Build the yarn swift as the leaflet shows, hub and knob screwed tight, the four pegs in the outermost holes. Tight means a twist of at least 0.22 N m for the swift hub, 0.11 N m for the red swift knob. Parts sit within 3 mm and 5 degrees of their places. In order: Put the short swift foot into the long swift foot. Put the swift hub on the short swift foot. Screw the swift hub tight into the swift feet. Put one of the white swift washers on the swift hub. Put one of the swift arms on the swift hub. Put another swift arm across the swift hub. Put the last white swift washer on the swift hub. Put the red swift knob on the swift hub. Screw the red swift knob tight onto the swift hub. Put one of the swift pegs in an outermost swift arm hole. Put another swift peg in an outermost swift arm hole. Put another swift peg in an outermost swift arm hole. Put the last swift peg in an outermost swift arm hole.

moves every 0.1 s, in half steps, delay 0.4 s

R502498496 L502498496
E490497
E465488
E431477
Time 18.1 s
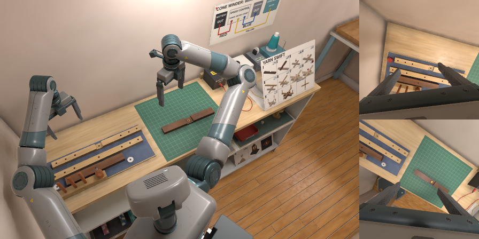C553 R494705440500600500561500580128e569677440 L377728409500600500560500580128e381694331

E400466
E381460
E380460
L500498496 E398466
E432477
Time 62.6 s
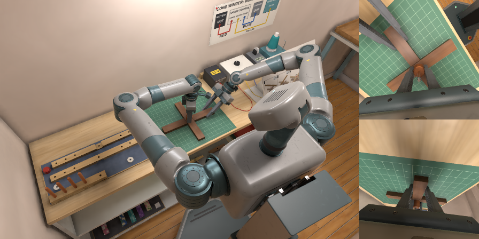C553 R541771468443577470546500411039e650674474 L518768456500600500492500400034e450687406

L500504500500614500500
L500504500501614499500
L500504500501614499500
L500504500501614499500e503492503
L500504500500614500500
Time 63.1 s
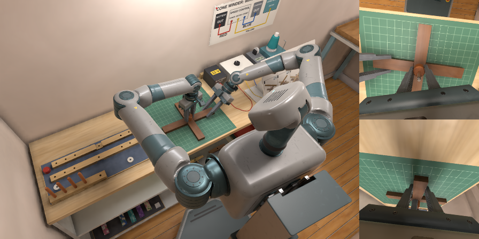C553 R541771468443576470546500411039e650674474 L518768456500600500423500436034e450684407

L501502499500614500500
L501502499500612500500
L500502497501596499500
L499502499501576499500
L499502499501548499500
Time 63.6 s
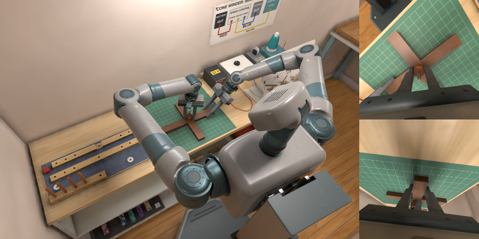C553 R541771468443576470546500411039e650674474 L518768456500600500401500511034e451682407

hold
hold
hold
hold
hold
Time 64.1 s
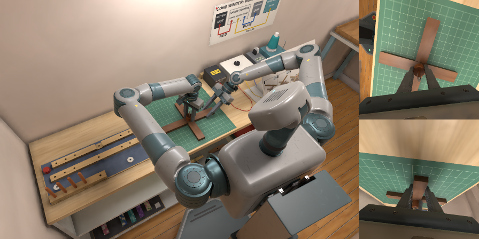C553 R541771468443576470546500411039e650674474 L518768456500600500422500563034e451682407

hold
L499502499500500500516
hold
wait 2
L500496497
L500494497
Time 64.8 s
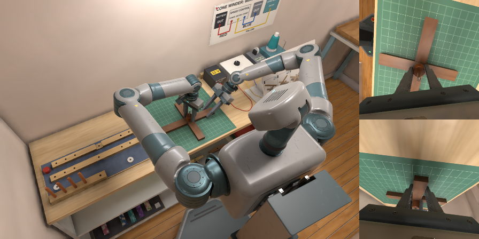C553 R541771468443576470546500411039e650674474 L518768456500600500423500564050e451682407

L499492496500490500500
L499494496500468500500e501494501
L499496496500438500500
L499498496500406500500
L500498497500382500500
L500498497501370501500
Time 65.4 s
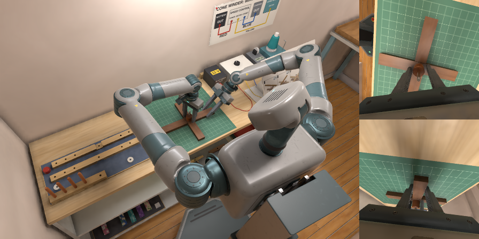C553 R541771468443576470547500412039e650674474 L518768456500600500423500563050e451682407

L500498497501366501500e499508499
L500500497500366500500
L499498499500364500500
L500498497500364500500
L500498497500364500500
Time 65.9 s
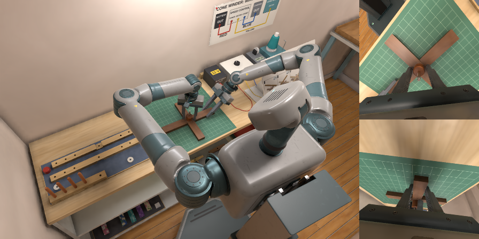C553 R541771468443576470547500412039e650674474 L518768456500600500400500505050e450682407

L500498497500366500500e503514500
L499500496500366500500
L497498497500364500500
L499498496500364500500e503514500
L499498499500364500500
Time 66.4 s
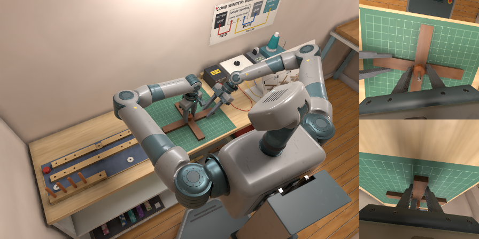C553 R541771468443576470547500412039e651674474 L518768456500600500438500421050e450685407

L500500497500364500500
L499500499500364500500e501516499
L499498496500364500500
L497498497500366500500
L499498496500366500500
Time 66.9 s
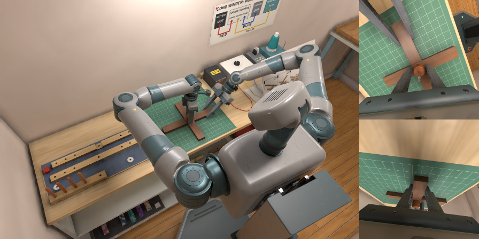C553 R541771468443576470547500412039e650674474 L518768456500600500529500404050e450687406

L500500497500366500500e500516497
L500498497500364500500
L500498497500364500500
L500498497500364500500
L500498497500364500500
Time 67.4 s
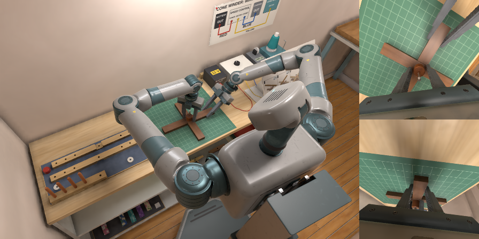C553 R541771468443576470547500412039e650674474 L518768456500600500595500469050e450691405

L499498499500364500500e503520497
L499498499500366500500
L500498500500366500500
L500498497500366500500
L500498497500376500500e501518496
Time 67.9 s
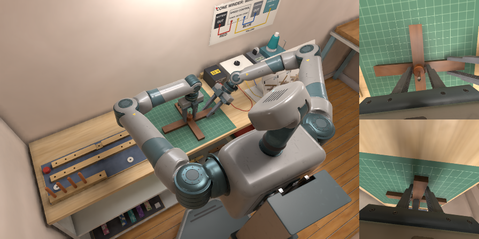C553 R541771468443576470547500412039e650674474 L518768456500600500580500560050e450695405

L500498497501396499500
L500498497501426499500
hold
L499498499500482500500
hold
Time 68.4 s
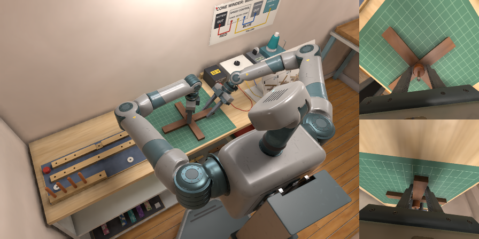C553 R541771468443576470547500412039e650674474 L518768456500600499507501600050e451699404

hold
hold
L500498497500502500497
hold
L499498496500500500497
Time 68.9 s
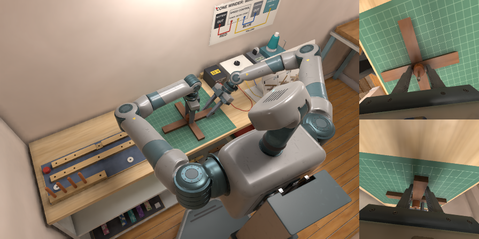C553 R541771468443576470547500412039e650674474 L518768456500600500466500594050e451700404

hold
L499498496501500501497
hold
L500498497500500500497
hold
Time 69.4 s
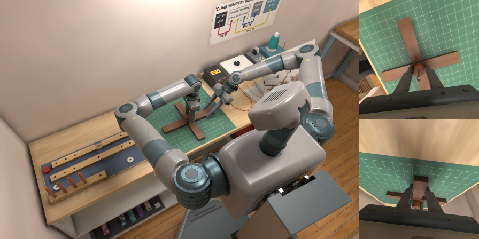C553 R541771468443576470547500412039e650674474 L518768456500600500466500594044e451700404

L499498499500500500497
hold
L499498499500500500497
L500498497
hold
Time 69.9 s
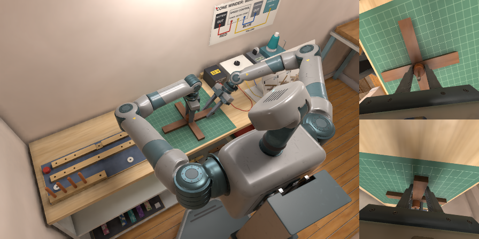C553 R541771468443576470547500412039e650674474 L518768456500600500466500594035e451700404

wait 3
L500498497501520499500
L500498497501544499500
L500498497500576500500
L500498497500602500500
L500498497500618500500e500480506
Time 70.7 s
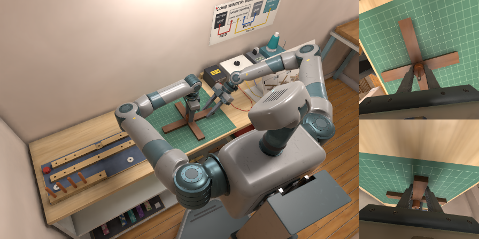C553 R541771468443576470546500411039e650674474 L518768456500600500466500594034e451700404

L499498499500624500500
L499498499500626500500
L499498499500626500500e499478504
L500498497500626500500
L500498497500628500500
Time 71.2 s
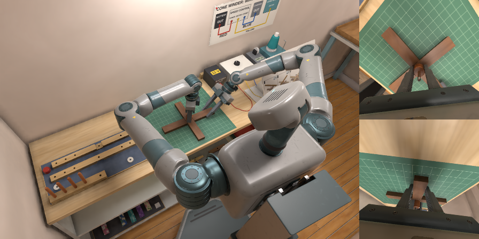C553 R541771468443576470547500411039e651674474 L518768456500600500517500599034e450698404

L499498499500628500500
L499498499500628500500e499478504
L499498499500626500500
L500498497500626500500
L500498497500626500500
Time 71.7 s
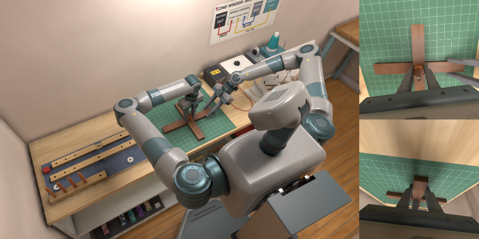C553 R541771468443576470546500411039e650674474 L518768456500600500587500549034e450694405

L500498497500628500500
L500498497500628500500e500482503
L500498497500628500500
L500498497500626500500
L500498497501626499500
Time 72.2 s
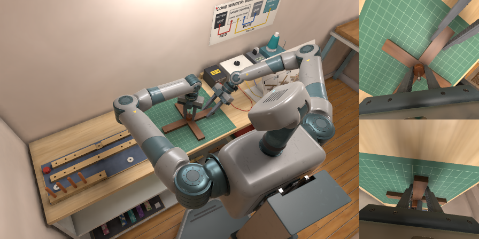C553 R541771468443576470546499411039e651674474 L518768456500600500592500462034e450690406

L499498499501626499500
L499498499500628500500e504488504
L499496499500628500500
L499496499500628500500
L500496497501626499500
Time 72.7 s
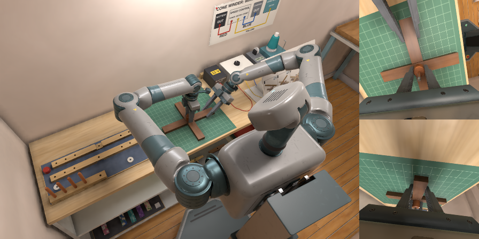C553 R542771468443576470546499411039e651674474 L518768456500600500536500407034e450687406

L500496497501626499500e504488504
L500496497501626499500
L500498497500628500500
L500498497500628500500
L500498497500628500500e504490504
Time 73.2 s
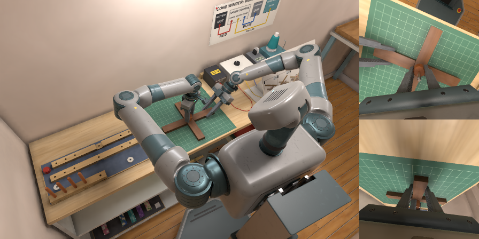C553 R541771468443576470546499411039e650674474 L518768456500600500442500419034e450685407

L500498497501626499500
L499496499501624499500
L499496499500606500500
L499496499500584500500
L500496497500552500500
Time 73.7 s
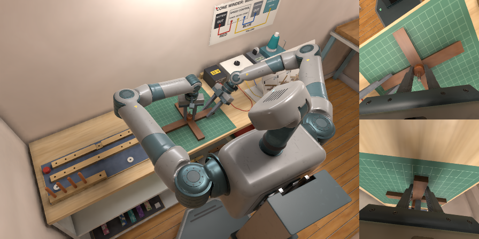C553 R541771468443576470546500411039e650674474 L518768456500600500400500495034e451683407

hold
L500496497500510500500
hold
hold
hold
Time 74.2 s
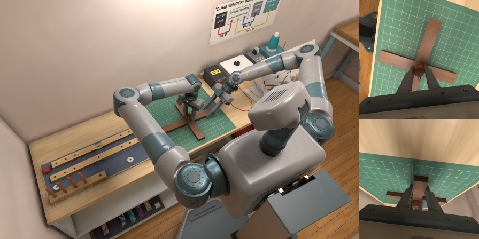C553 R541771468443576470546500411039e651674474 L518768456500600500421500561034e451681407

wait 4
L500494497
hold
hold
L500496497501500499516
hold
hold
L499498496500500500500
hold
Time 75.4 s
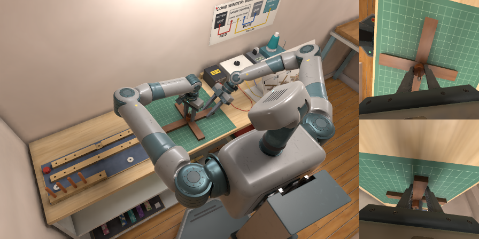C553 R541771468443576470546500411039e651674474 L518768456500600499423500564034e451681407

hold
L500498497500488500500
L500498497500468500500e501496501
L500498497500438500500
L499498499500406500500
L499498499500382500500
